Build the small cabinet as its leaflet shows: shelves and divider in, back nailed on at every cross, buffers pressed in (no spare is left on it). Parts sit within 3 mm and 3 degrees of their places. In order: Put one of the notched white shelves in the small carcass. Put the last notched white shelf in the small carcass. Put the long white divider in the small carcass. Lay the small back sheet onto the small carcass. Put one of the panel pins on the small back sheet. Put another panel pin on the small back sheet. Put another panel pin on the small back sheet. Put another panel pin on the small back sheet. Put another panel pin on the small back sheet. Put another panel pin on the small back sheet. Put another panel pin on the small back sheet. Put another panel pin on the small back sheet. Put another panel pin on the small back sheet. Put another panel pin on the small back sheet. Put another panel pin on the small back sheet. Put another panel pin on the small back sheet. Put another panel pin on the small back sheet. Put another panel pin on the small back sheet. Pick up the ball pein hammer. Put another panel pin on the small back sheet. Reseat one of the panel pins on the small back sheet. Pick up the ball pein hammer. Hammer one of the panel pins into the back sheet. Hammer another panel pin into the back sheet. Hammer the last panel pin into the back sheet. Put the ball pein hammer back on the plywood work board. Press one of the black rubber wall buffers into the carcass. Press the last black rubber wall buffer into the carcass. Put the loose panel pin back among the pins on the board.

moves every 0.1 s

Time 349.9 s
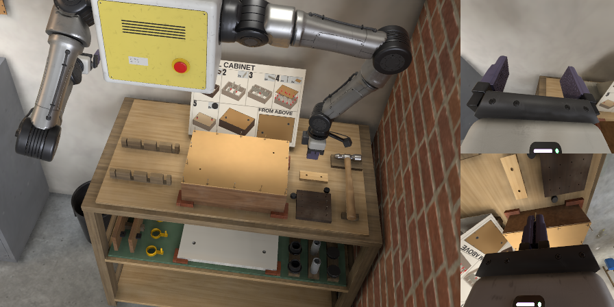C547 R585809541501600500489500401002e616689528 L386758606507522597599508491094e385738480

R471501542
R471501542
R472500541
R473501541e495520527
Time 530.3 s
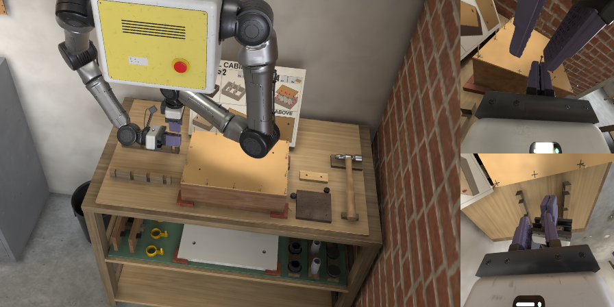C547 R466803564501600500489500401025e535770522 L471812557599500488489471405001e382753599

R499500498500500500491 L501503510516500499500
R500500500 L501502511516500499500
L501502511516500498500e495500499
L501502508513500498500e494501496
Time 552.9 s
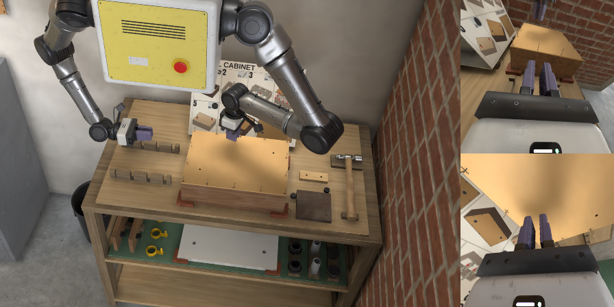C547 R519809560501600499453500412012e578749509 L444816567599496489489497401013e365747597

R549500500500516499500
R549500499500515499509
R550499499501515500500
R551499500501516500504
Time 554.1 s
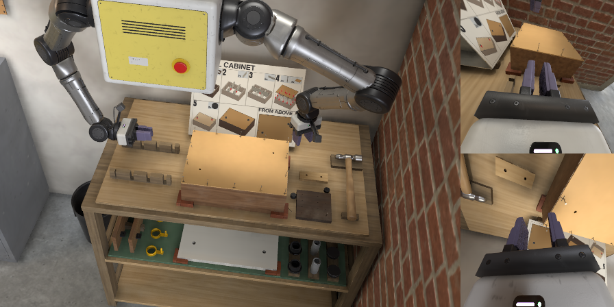C547 R577808560501600499409500458038e608707508 L444816567599496489489497401013e365747597

R549504500500516499500
R548509500501517498500
R548513500501517498500
R548515500500517498500
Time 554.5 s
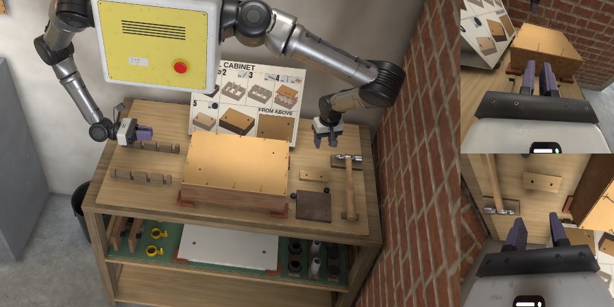C547 R600812560502600499401502483042e609702508 L444816567599496489489497401013e365747597

R549515501500517498500
R547514500500516498500
R545515499501516498500
R543519500501515497500
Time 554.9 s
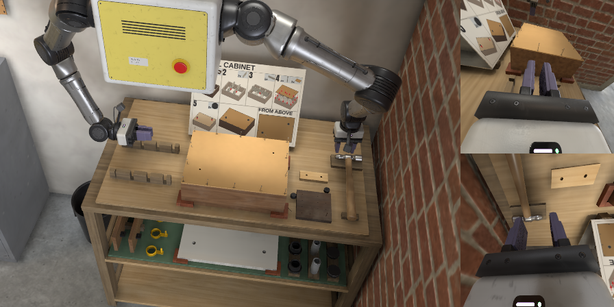C547 R619818560505600499400505507042e608707509 L445816567599496489489497401013e365747597

R533530499500509498500
R522539498
R511536499
R507526500
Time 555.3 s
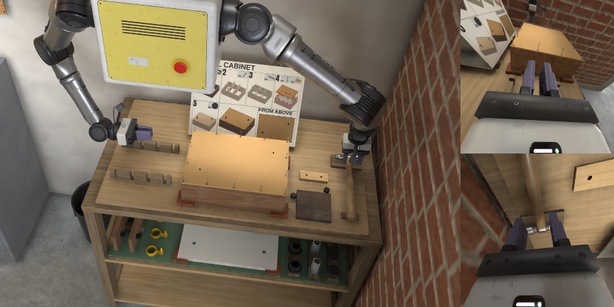C547 R628832559505600498401506512042e602723511 L444816567599496489489497401013e365747597

R504513500
hold
hold
hold
hold
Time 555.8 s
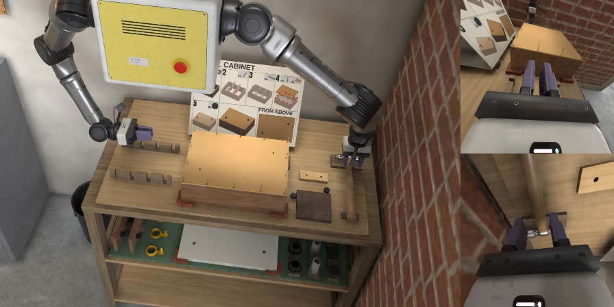C547 R628834559506600498401506511042e600726512 L444816567599496489489497401013e365747597

Re502497503
Re507491509
Re511486514
Re512485516
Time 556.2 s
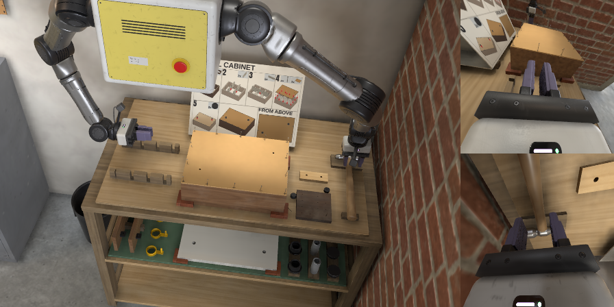C547 R628834559506600498401506511042e602723515 L444816567599496489489497401013e365747596

Re511486516
R500500500e509488516
Re508489515
Re507490515
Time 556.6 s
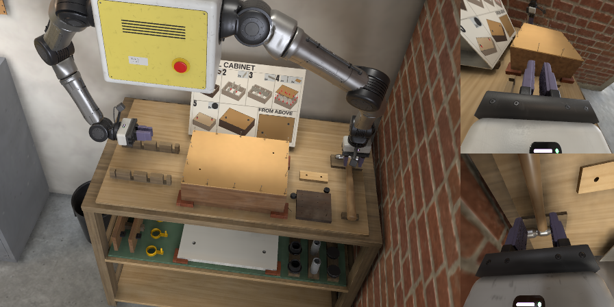C547 R628834559506600498401506511042e606718522 L444816567599496489489497401013e365747596

Re506491514
Re505492514
Re505493513
R500500500e504494513
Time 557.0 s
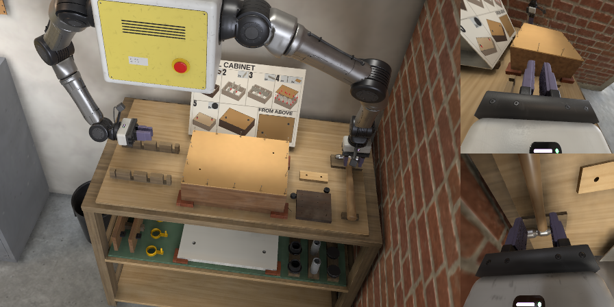C547 R628834559506600498401506511042e609715527 L445816567599496489489497401013e365747596

Re503494512
Re503494512
Re502495512
Re502495512
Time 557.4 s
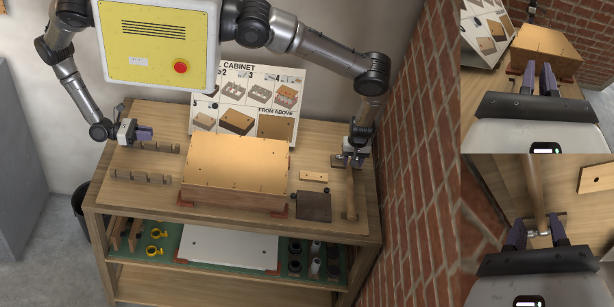C547 R628834559506600498401506511042e610712532 L444816567599496489489497401013e365747596

Re502495512
Re502496512
Re501496511
Re501497511
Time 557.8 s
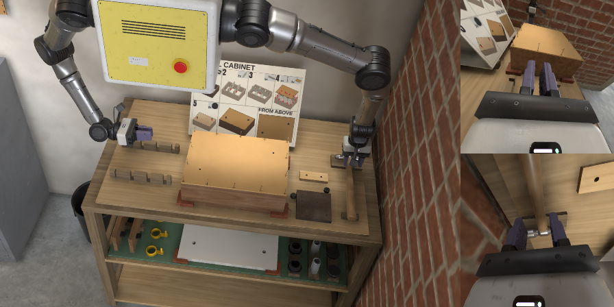C547 R629834559506600498401506511042e611711537 L444816567599496489489497401013e365747597

Re500497511
hold
hold
hold
hold
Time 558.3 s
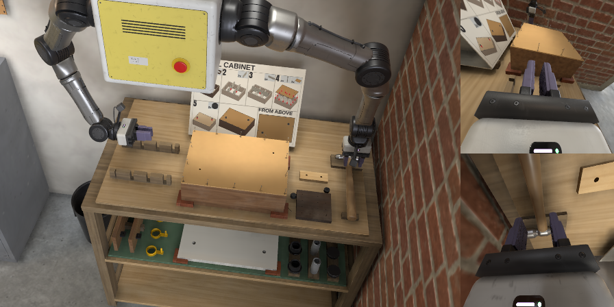C547 R628834559506600498401506511042e611710540 L444816567599496489489497401013e365747596

hold
R500505501500501500495
R500512501500501500494
R499519502500500501500
R500523502500499501504
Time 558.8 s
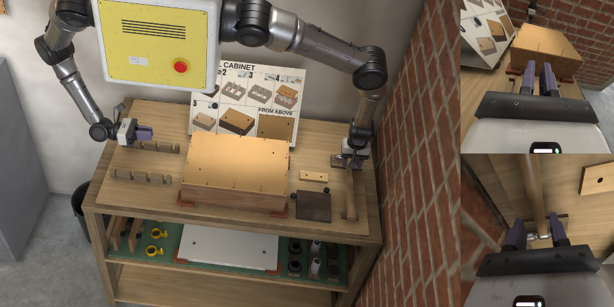C547 R628837559506600498401506512042e609714541 L445816567599496489489497401013e365747596

R501526501
R500525500
R500520500
R500514500
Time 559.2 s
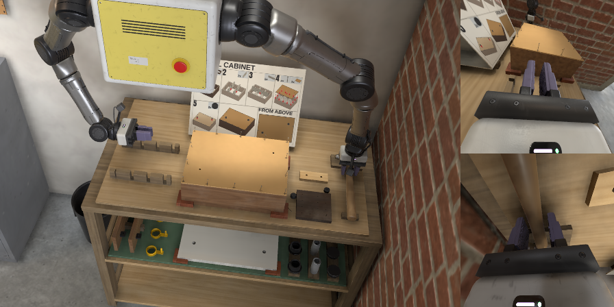C547 R628848560505600498401505511036e603726541 L444816567599496489489497401013e365747596

R501507500
hold
hold
hold
R500500500500500500464
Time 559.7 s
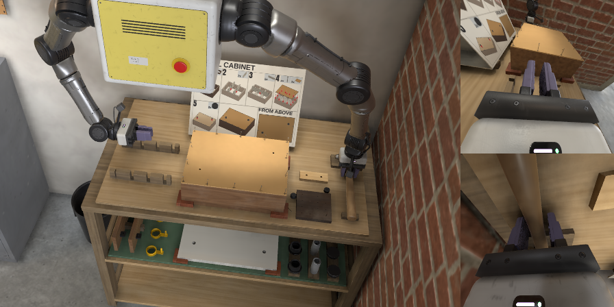C547 R629850560505600498401505511036e602728541 L444816567599496489489497401013e365747596

hold
hold
hold
hold
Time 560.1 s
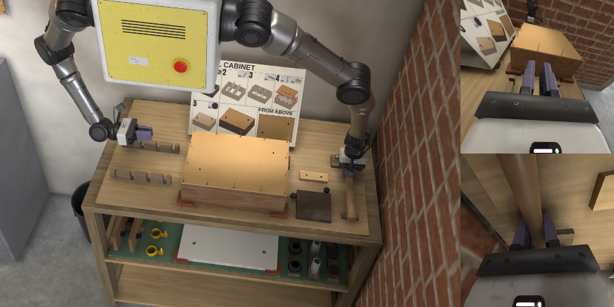C547 R629850560505600498401505511023e602728541 L444816567599496489489497401013e365747596

hold
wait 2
R500498500
R500496501
R501492501
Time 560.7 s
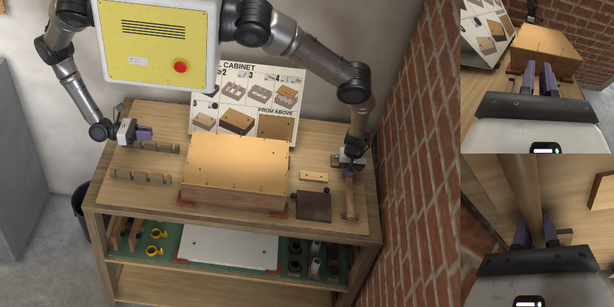C547 R628849560505600498401505511023e602727541 L444816567599496489489497401013e365747596

R502489501501500500500
R502487500
R501486500
R500486501e508485504
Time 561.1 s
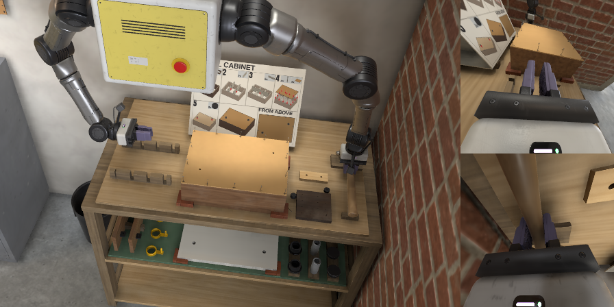C547 R628844560505600498401505511023e605722541 L444816567599496489489497401013e365747596

R501488501
hold
R501497500
hold
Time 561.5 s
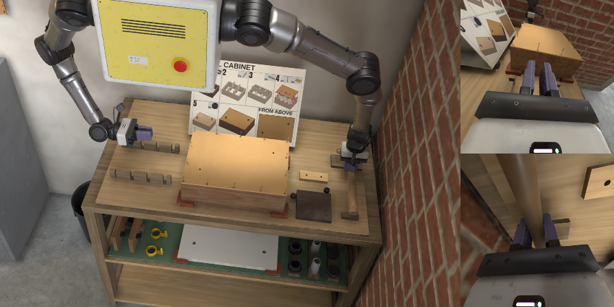C547 R628842560505600498401505512023e606719541 L444816567599496489489497401013e365747596

hold
hold
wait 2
R500489500
R498479500
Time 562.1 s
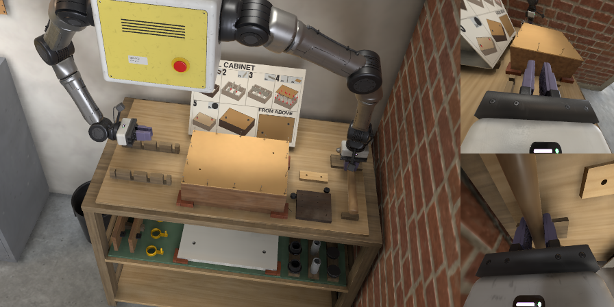C547 R628840560505600498401505511023e607718542 L444816567599496489489497401013e365747596

R496468500
R490463499
R486460498
R483460496
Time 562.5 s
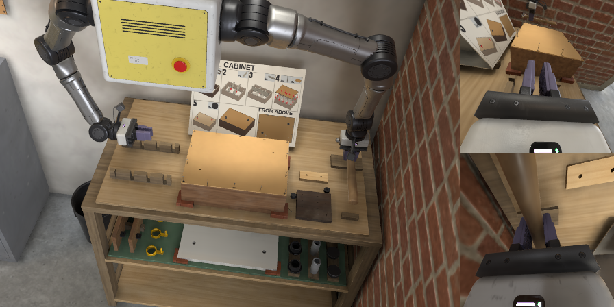C547 R624825560505600498401505511023e613703539 L444816567599496489489497401013e365747596

R482460496
R481460497
R481461498
R481463497501500501500
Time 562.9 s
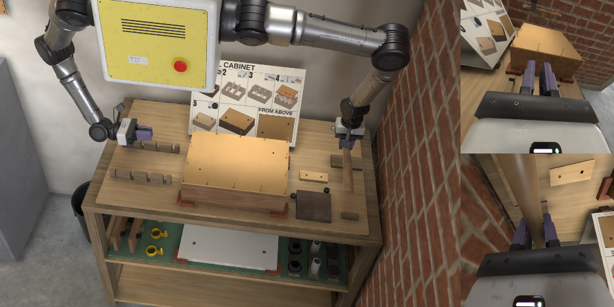C547 R616809558505600498401505511023e616688530 L444816567599496489489497401013e365747596

R479472499504500503500
R477483501506500506500
R475492503509499509500
R474496503510500510500
